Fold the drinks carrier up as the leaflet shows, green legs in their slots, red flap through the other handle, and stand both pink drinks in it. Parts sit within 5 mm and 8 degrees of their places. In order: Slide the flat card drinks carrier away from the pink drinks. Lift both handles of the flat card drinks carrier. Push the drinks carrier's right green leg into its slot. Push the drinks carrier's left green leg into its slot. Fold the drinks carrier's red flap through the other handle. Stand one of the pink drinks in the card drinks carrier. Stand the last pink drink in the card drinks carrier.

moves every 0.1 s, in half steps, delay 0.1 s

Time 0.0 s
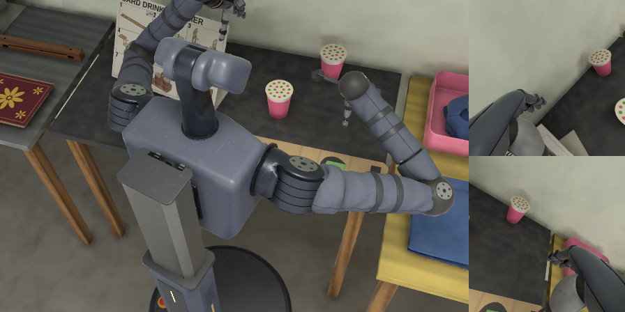C553 R570767488500600500552500586096t515488623i521606624m504606625r487607622l472604602e601749406 L486745557500600500448500414096t515512623i521394624m504394625r487393622l472396602e417754537

hold
B497500501
B489500504
B478500508
B467500511
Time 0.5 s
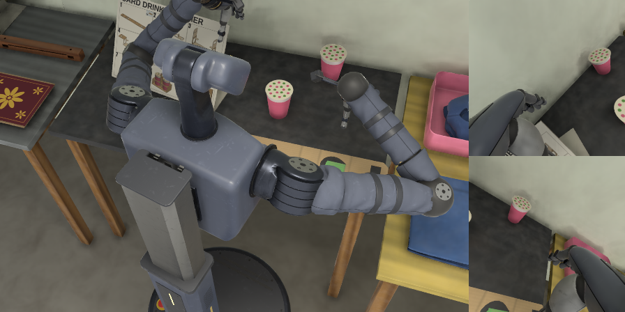C553 R568767487500600499551501586096t515488623i521606624m504606625r487607622l472604602e600749405 L484746555500600500449500414096t515512623i521394624m504394625r487393622l472396602e415754535

B458499515
B450499518
B443499519
B438499520
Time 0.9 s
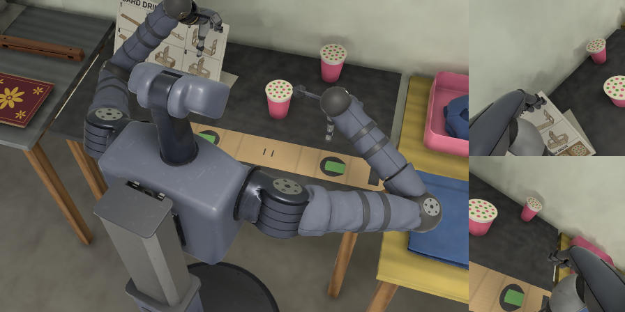C553 R555767475500600500547500588096t515488623i521606624m504606625r487607622l472604602e591749396 L467745538500600500453500412096t515512623i521394624m504394625r487393622l472396602e401754518

L498498496 B436499523
B434499523
B435498523
B438499522
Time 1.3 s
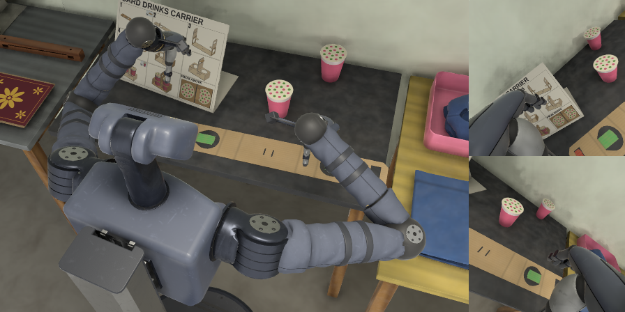C553 R539767458500600500542500591096t515488623i521606624m504606625r487607622l472604602e578749379 L447745516500600500458500409096t515512623i521394624m504394625r487393622l472396602e381754489

B442499519
B448499517
B456499515
B466499511
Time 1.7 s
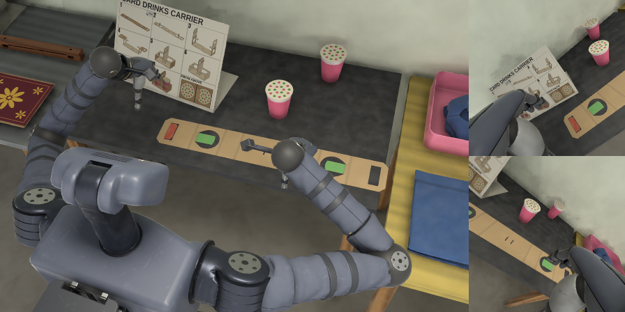C553 R523767440500600500536500593096t515488623i521606624m504606625r487607622l472604602e568749365 L428745492500600500464500407096t515512623i521394624m504394625r487393622l472396602e364754461

B476500508
B486500503
hold
hold
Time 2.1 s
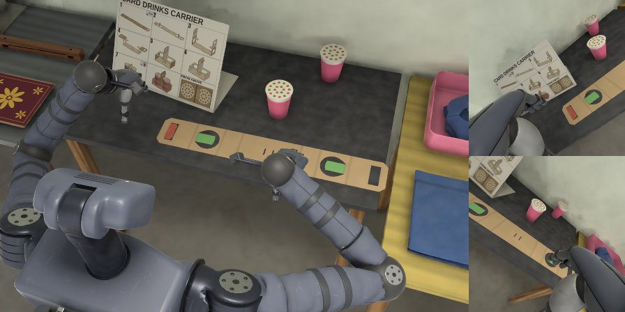C553 R517766431500600500534500594096t515488623i521606624m504606625r487607622l472604602e563749357 L420745481500600500467500406096t515512623i521394624m504394625r487393622l472396602e357754449

hold
L500500500
hold
hold
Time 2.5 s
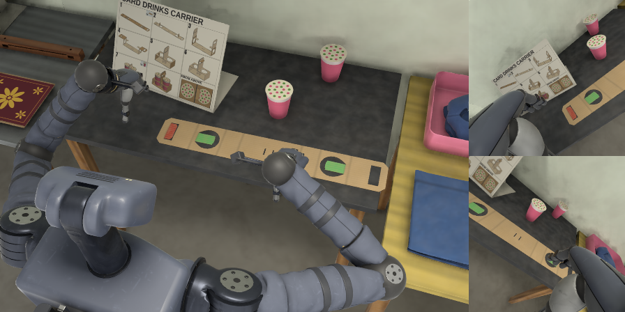C553 R517767432500600500534500594096t515488623i521606624m504606625r487607622l472604602e563749357 L421745482500600500467500406096t515512623i521394624m504394625r487393622l472396602e357754449

hold
hold
R500504500 L500504500
R500516500e500516500 L499516498e500516500
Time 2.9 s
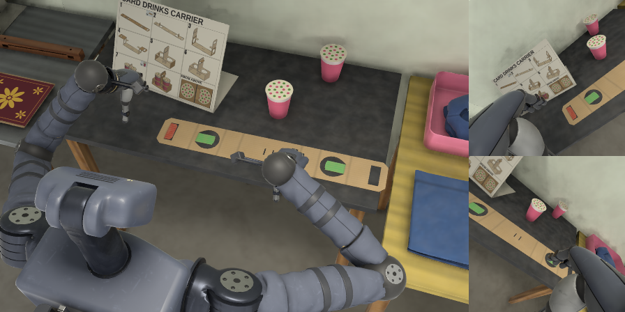C553 R517767432500600500533500594096t515488623i521606624m504606625r487607622l472604602e563749357 L421745482500600500467500406096t515512623i521394624m504394625r487393622l472396602e357754449

R499532498e500534500 L500532500e500534500
R500544500e500544500 L501546502e499544498
R501550502e499544498 L501550502e497546497
R500546500e499542498 L498546499e498544499
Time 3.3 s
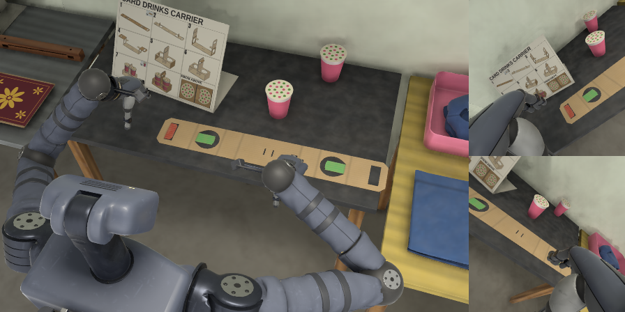C553 R517775432500600500533500594096t515488623i521606624m504606625r487607622l472604602e563755357 L421753482500600500467500406096t515512623i521394624m504394625r487393622l472396602e357760448

R499538498e500540500 L498538499e501540502
R499524498e500532506 L500524500e505530505
hold
hold
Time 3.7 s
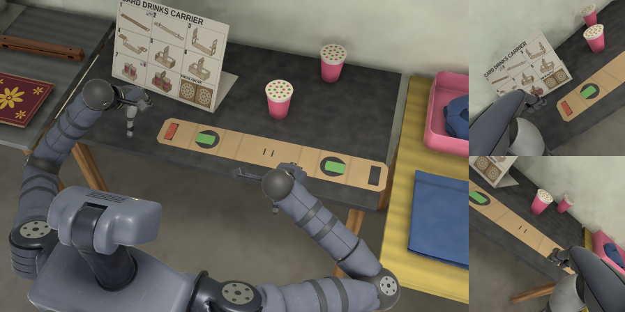C553 R517782432500600500533500594096t515488623i521606624m504606625r487607622l472604602e564764357 L421760482500600500467500406096t515512623i521394624m504394625r487393622l472396602e357769449

hold
hold
hold
hold
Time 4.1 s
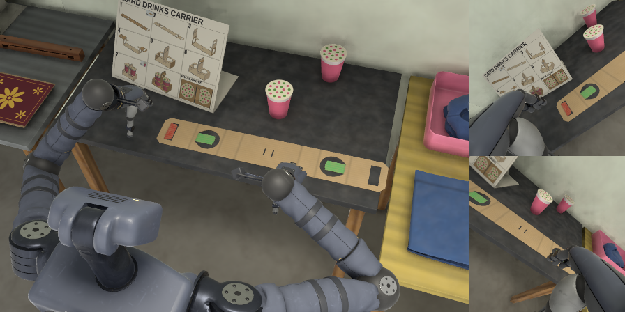C553 R517782432500600500533500594096t515488623i521606624m504606625r487607622l472604602e563764357 L421760482500600500467500406096t515512623i521394624m504394625r487393622l472396602e357769449

Li499500500m500513500r500505501
R500500500 Li497500500m500539491r500528499l501515506
Li495500500m501556468r501560478l505546502
Li495500500m502546454r502559452l507563478
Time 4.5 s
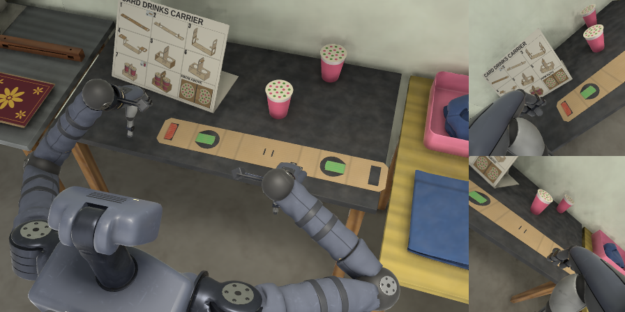C553 R517782432500600500533500594096t515488623i521606624m504606625r487607622l472604602e563764357 L421760482500600500467500406089t515512623i519394624m504421621r487412622l473405606e357769449

Lm502523460r504534448l506547454
Lm501506479l503519457
Lr500500488l500500479
Lr500500497l500498495
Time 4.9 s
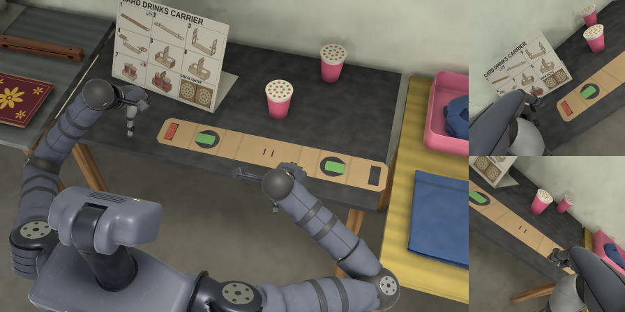C553 R517782432500600500533500594096t515488623i521606624m504606625r487607622l472604602e563764357 L421760482500600500467500406072t515512623i515395624m506456575r490460568l478462563e357769449

Lm500500499l501500498
Lr500500499l501500498
hold
Rm500497500
Ri498500500m500480498r500487501l500497502
Ri496500500m500453483r500460494l502476507
Ri495500500m502444459r502439468l506444494
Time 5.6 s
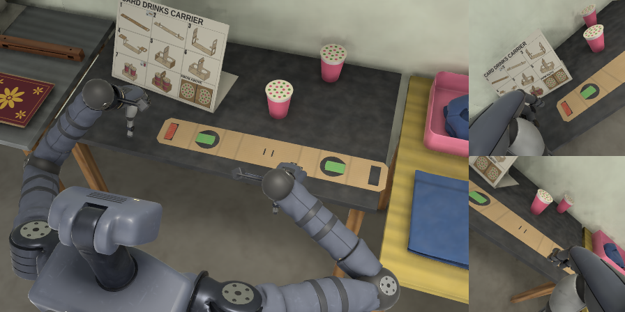C553 R517782432500600500533500594096t515488623i521606624m504600625r487604622l472604603e563764357 L421760482500600500467500406072t515512623i515395624m506456574r490460566l479461560e357769449

Rm503461454r503449451l507439465
Ri498500500m502485467r502476453l504462454
Rr501495474l501490464
Rm500499496l500501488
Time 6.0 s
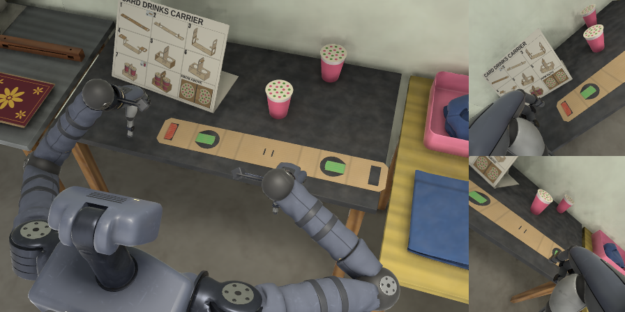C553 R517782432500600500533500594072t515488623i516604624m506544578r490540576l479538575e563764357 L421760482500600500467500406072t515512623i515395624m506456574r490460566l479461560e357769449

Rl501500497
Rr500500499l501500498
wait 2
Rl500501499
hold
R506506507t500505501i500495501 L505508503t500495502i500511502e496498499
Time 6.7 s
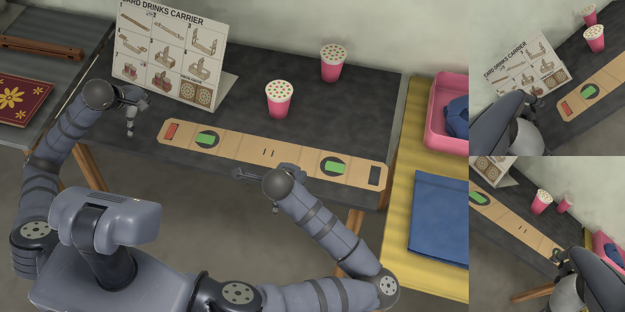C553 R517782432500600500533500594072t515488623i516605624m506543574r490540566l479539560e563764357 L421760482500600500467500406072t515512623i515395624m506456574r490460566l479461560e357769449

R528522530t500512501i500489501 L525536516t500488501i500517498e485492498
R549536551500498500500t500512501i500488501 L543560530500498500500i500516496e481486499
R557540562t500511499i499487494 L551570536t500489499i500512488e490488501
R557540562t500510493i500487487 L553570536t500490494i501511485e511504501
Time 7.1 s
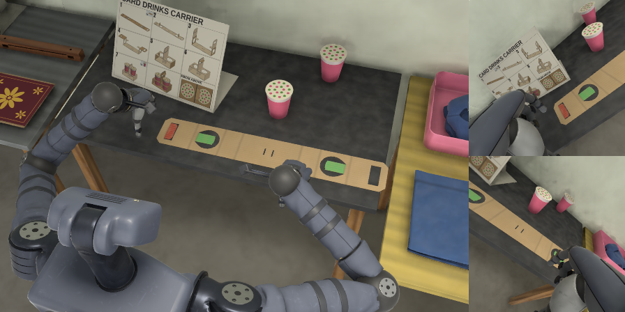C553 R523786438500600500533500594056t515498624i516595625m506543574r490540566l479539560e563766356 L426767485500600500467500406053t515502624i515412623m506456574r490460566l479461560e355767449

R555538560t500513485i501487483 L553568536t500488487i500504492
R555538560502498499500t500511484i500496492 L555570535t500488484i500503494
R555540562t500504491i500497495 L554572533502498499500t500492496i500504498l500500499
R555544562t500501498i500499500 L554572531t499503503i500500499
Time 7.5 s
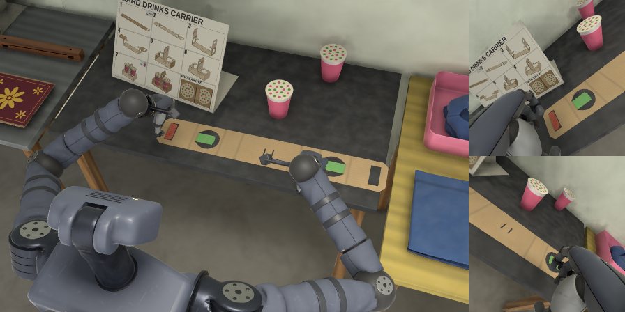C553 R535795451500600499532501595033t516513612i516579610m506543574r490540566l479539560e562768358 L437782493500600500467500406034t516487613i515420610m506456574r490460566l479461560e360770449

R553544561t500503500i501495498m500500498r500500499l500500499 L554572533502498499500t500499497i500500499
R551542561502498499500t500501500i500501500m500501500r500501500l501500500 L554572533e552534495
R551540561t500504499i500498499m500500499r500500499l500500499 L552570534499498498500e552530495
R551540559t501500498i500502499m500500501r500500501l500500501 L551568536
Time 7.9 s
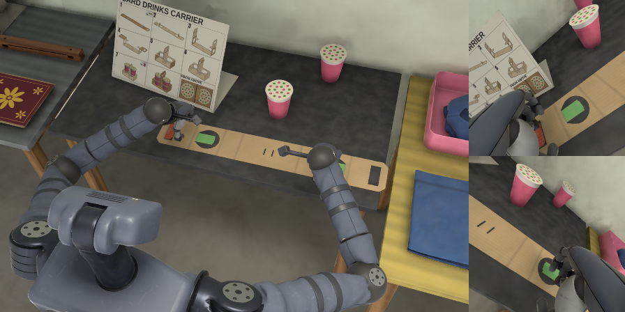C553 R545803463500600499532501595029t516516609i516576609m506543573r490540566l478539559e559771364 L448796499499600500468500405032t516486611i516422608m506456574r490460566l479461559e371776449

R551538561t500500498 L551568536502498499500t500500499
R547532554501498498500 L545562530
R526518530 L527536516
R506504509502500499500 L507510504
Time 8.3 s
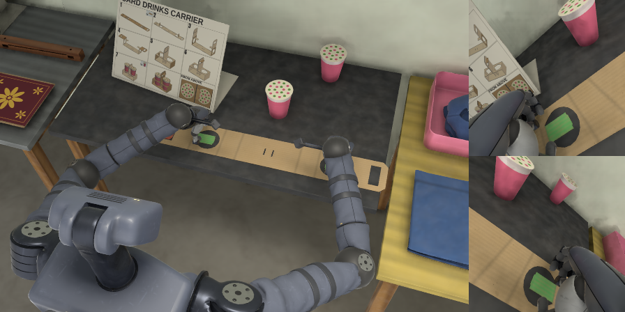C553 R557812476500600499531501595029t516516607i516578608m506544574r490540566l478539560e554773374 L459811507500600499469499405030t516484607i516422608m506456574r490460566l479461559e382780448

hold
hold
hold
hold
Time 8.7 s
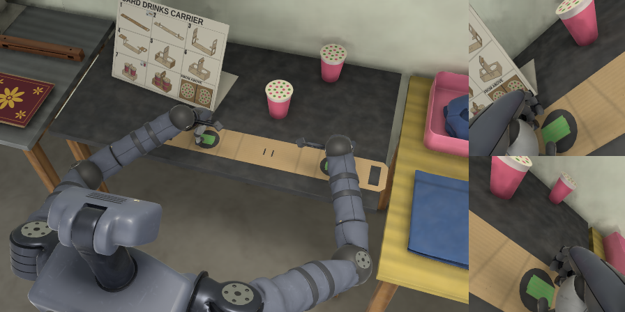C553 R559813478500600500530500595030t516516607i516578608m506544574r490540566l478539560e553773375 L461814508500600500470500405030t516484607i516422608m506456574r490460566l479461559e383780447

L502500501
hold
hold
hold
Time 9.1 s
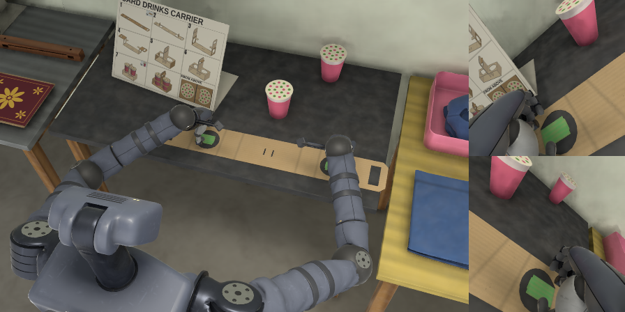C553 R559813478500600500530500595030t516516607i516578608m506544574r490540566l478539560e553773375 L461814508500600500470500405030t516484607i516422608m506456574r490460566l479461559e383780447

R500522500 L500522500
R500544500 L502544499
R498548501 L504548499
R498538501 L504536499
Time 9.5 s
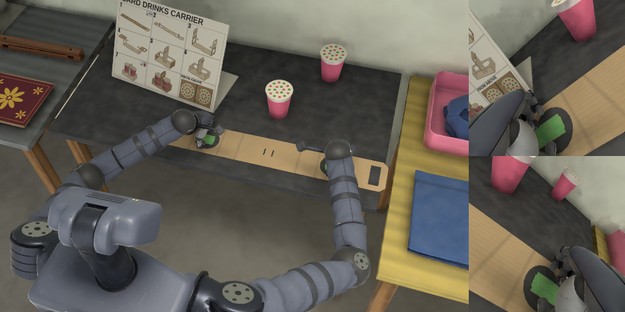C553 R559819478500600500530500595030t516516607i516578608m506544574r490540566l478539560e552775375 L462820508500600500470500405030t516484607i516422608m506456574r490460566l479461559e384782446

R502520499 L500520500
R501506498
hold
hold
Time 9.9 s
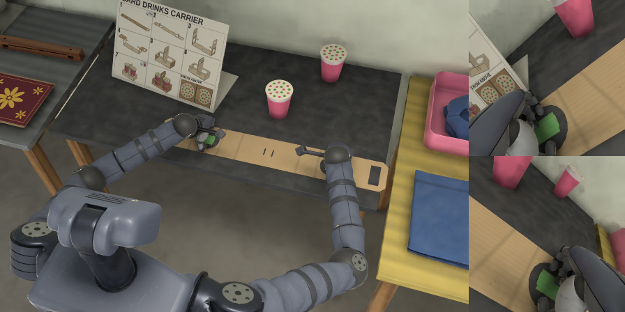C553 R559822478500600500530500595029t516517607i516578607m506544574r490540566l478539560e551776375 L462822508500600501470501405029t516483607i516422607m506456574r490460566l479461559e384784445

Rt501503500i500496500 Lt501497500i501504500
Rt501505500i500495500 Lt501495500i501505500
hold
Rt501504500i501495501 Lt501495500i500505501
Ri501495501 Li500504501
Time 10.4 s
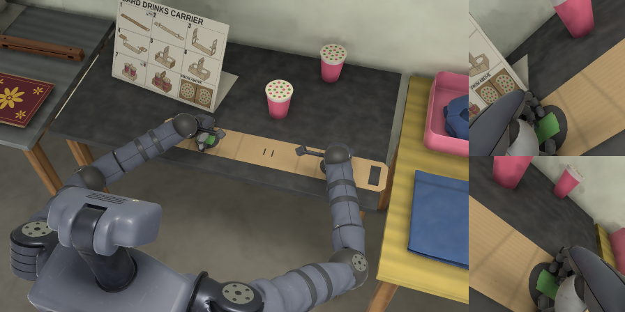C553 R559823478500600500530500595024t516520606i516574607m506544574r490540566l478539560e551777374 L462823508500600500470500405024t516480606i517426607m506456574r490460566l479461559e384784445

R500504500 Li500505501
Rt500501500i500495500 Li500505500
Rt500502500i500495500 Lt500497500i500505500
Ri500498500 Lt500500499i500501500
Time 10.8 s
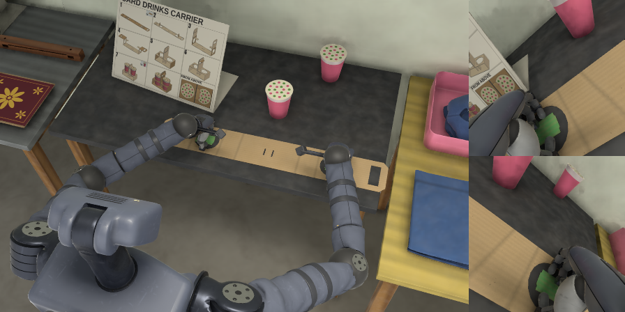C553 R559822478500600500530500595019t517523607i517570607m506544574r490540566l478539560e551777374 L462823509500600501470501405019t517477606i517431607m506456574r490460566l479461559e384784445

Rt500501499m500500499r500500499l501500499 Lt500497499i501503499m500500498r500499498l500500499
Rt500503499i501497499m500500497r500500497l501500497 Lm500500497r500500497l501500497
Lt500496499i501504499m500500497r500500497
Rt500504499i501495499m500500497r500500497l501500497 Lm500500497r500500497
Rm500500497r500500497l500500497 Lm500500497r500500497l500500498
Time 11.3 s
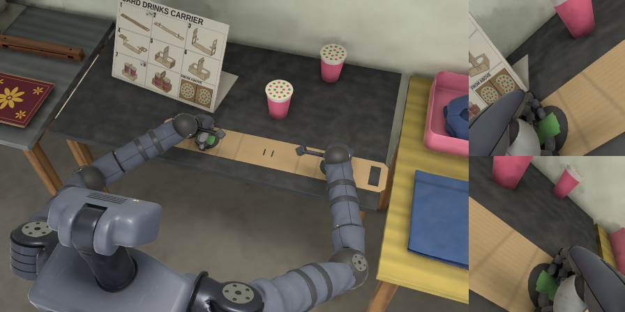C553 R559822478500600500530500595019t517523607i517569608m506544571r490540564l479539557e551777374 L462823509500600501470501405019t517477606i517431607m506456571r490460563l479461557e384784445

Lm500500497r500500497l500500498
Rm500500497r500500497l500500498
R500502500m500500497r500500497l500501498 L499502498m500500497r500499498l500499498
R498500499 L499500498
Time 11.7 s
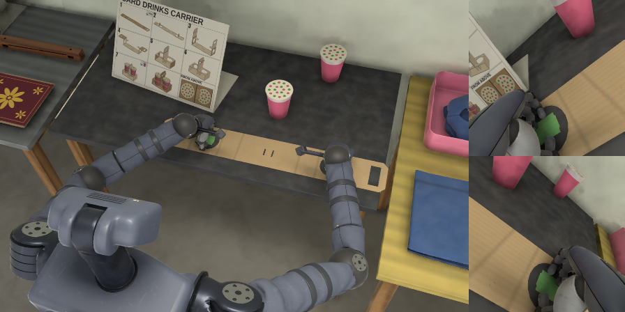C553 R559822478500600500530500595018t517523607i517569608m506544568r490540560l479539555e551777374 L462823509500600501470501405019t517477606i517430607m506456568r490460560l479461554e384784445

R490500494m500500497r500501498l500501498e505494495 L493498496
R480500489 L483498492m500499498r500499498l500499499
R469500483 L472498487
R460500481m500501499r500502499l500501500 L463498485
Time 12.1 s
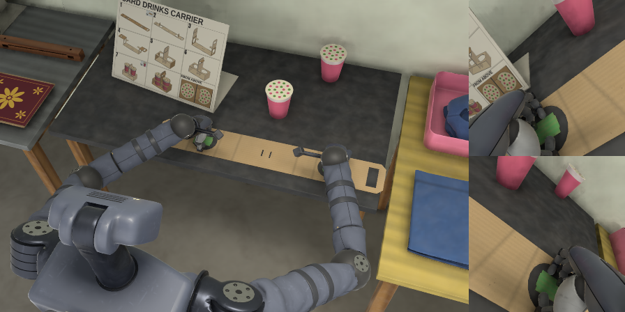C553 R556822476500600500530500595018t517523607i517569608m506544565r490541558l478541552e552776373 L459822507500600500470500405019t517477607i517431608m506456565r490459558l478459553e382784445

R458500482 L458500482
R460500481 L460502480
R458500480 L460500481
R458502480500502500500 L460502481e455500493
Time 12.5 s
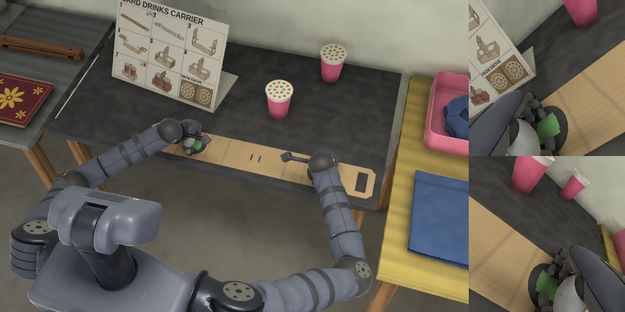C553 R547822472500600500530500595019t517523607i517569608m506545564r490542557l478541552e553778370 L451822503500600501470500405019t517477607i517431608m506455564r490458557l478459552e373786443

R458502480 L460502480500502500500
R458500480 L459502478
R458500482 L461502479
R460500481 L462502481
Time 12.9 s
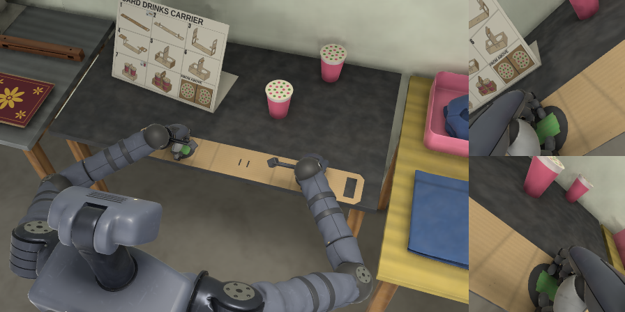C553 R538822468500600500531500595019t517523607i517569608m506545564r490542557l478542552e553780367 L441822499500600501469501405019t517477607i517430608m506455564r490458557l478459552e362787441

R460498480 L462502481
R460498480 L462502483
R467500484 L470502487
R476502488 L479502491498502501500
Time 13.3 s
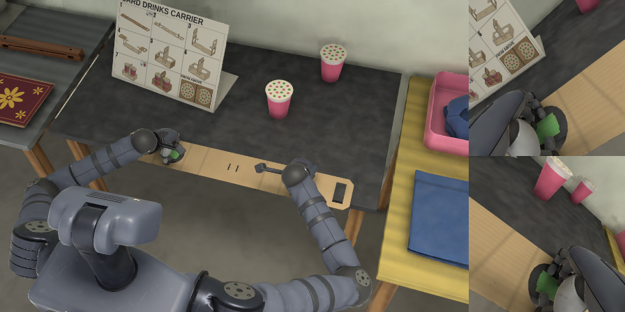C553 R531822464500600500531500595019t516523607i517569608m506545564r490542557l478542552e553782366 L434822495500600501469501405019t517477607i517431608m506455564r490458557l478459552e354787438

R488502495 L490502494
R496500499
hold
R498500501
Rt500503499i500496499 Lt501498499i500504499r500499500
Rt500501500i500499500 Lt500499500i500501500r500499500
Rt500499500i500501500 Lt500501500i500499500r500501500
Rt500497500i500502500 Lt500502500i500498500r500501500
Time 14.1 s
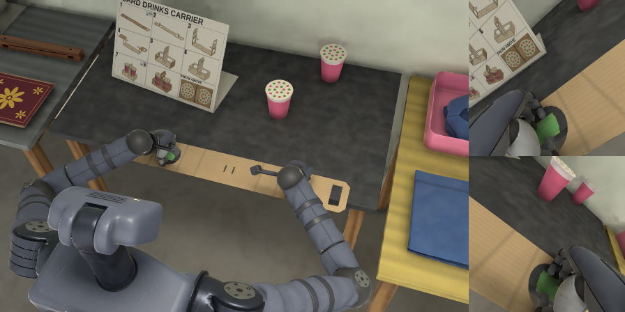C553 R527822462500600500531500595019t516523607i517569608m506545564r490542557l478542552e553782365 L431822494500600500468500405019t517477607i517430608m506455564r490458557l478459552e351786437

Rt500496501i500504500 Lt500504501i500496500
Rt500495500i500505500 Lt499505500i499495500
Rt499496500i499507500m500499505r500499504l500500502 Lt499505500i499492501m500501504r500500503l501502502
Ri499506499m500499507l501498505 Li499493501m500501507r500500504l500501504
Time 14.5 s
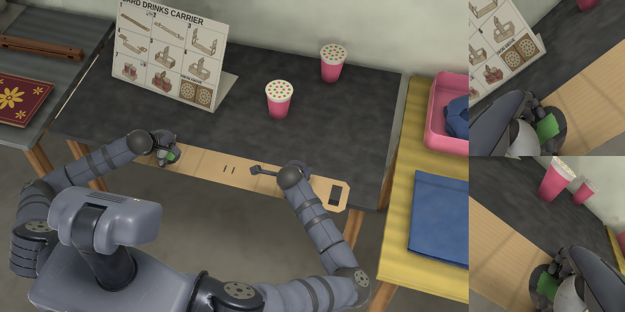C553 R527822462500600500531500595025t516519608i517573608m506545564r490542557l478542552e553782365 L431823494500600500468500405024t516480607i517428607m506455564r490459558l478459552e351786437

Rt500499499i499505499m500499507 Lt500501500i499494501m500501507r500501503
Ri499502499m500500505r500500502l500500503 Lm500500505r500500502l500500503
Ri500499500m500500503r500500502l500500502 Li499497501m500500503r500500502
R502498499m500500502 L499498502m500500502r500500502l500500502
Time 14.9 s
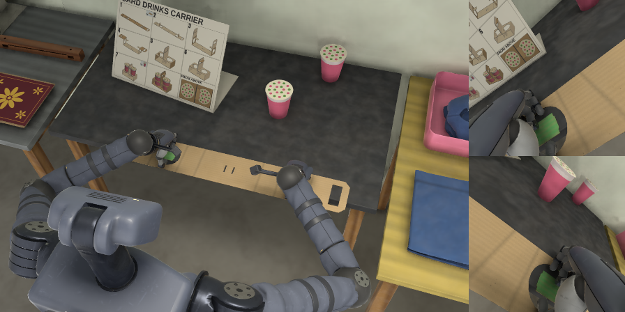C553 R527822462500600500531500595029t516517607i516579607m506543571r490541561l479540557e553782365 L431822494500600500468500405029t516483607i516422607m506456571r490459561l478460556e351786437

R502494499r499500502 L499494502r500500502
R500484500m500500501r499500502l500499501 L500486500m500500501r499500502
R500476500 L502474499i500502500r499500502l501500501
R500466500e508482506 L500464500i500503500r500500502
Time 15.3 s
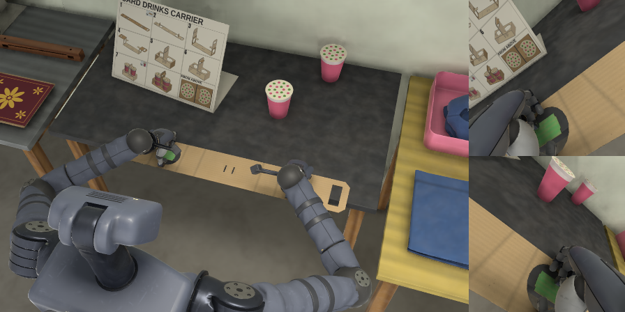C553 R527821462500600500531500595029t516517607i516577607m506543574r490541564l479540558e553782365 L431822494500600500468500405030t516483607i516420608m506456574r490459564l478460558e351786437

R499462498r500499501 L500460500l501501501
R498476499 L500474500
hold
R500500500r500500501 L500500500
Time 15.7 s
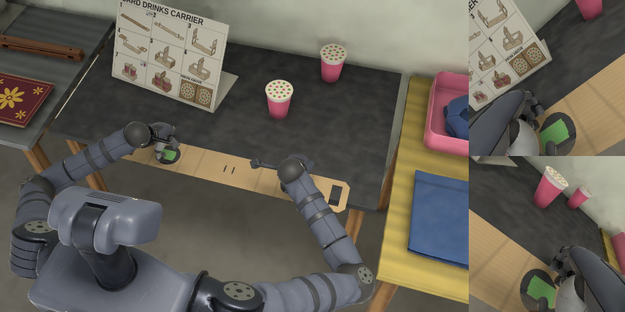C553 R527814462500600500531500595029t516517607i516577607m506543574r490540565l478539559e554779366 L431814494500600500468500405029t516483607i516423608m506456574r490459566l479461560e351783439

hold
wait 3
L499498498
hold
hold
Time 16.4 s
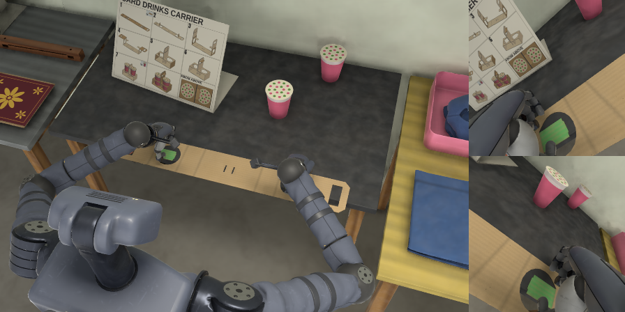C553 R527814462500600500531500595029t516517607i516577607m506543574r490540566l478539559e554779366 L431814494500600500468500405029t516483607i516423608m506456574r490459566l479461560e351783439

hold
R514476490507502511500 L482478501499500488500
R527456478513502519500 L464460497500500477500
R526460466521500511500 L459462486511498479500
